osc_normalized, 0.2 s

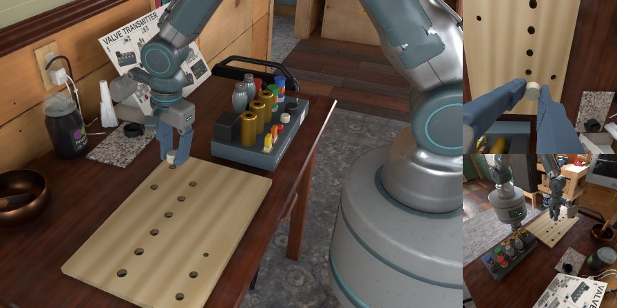R 536 178 142, 8 1 -100, 100 4 8, 26. Camera -32 693 696, 48 -64 -59, -80 -60 0

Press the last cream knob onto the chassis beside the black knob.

[-0.031, -0.347, 0.051, 0.001, -0.012, 0.033, 1.00]
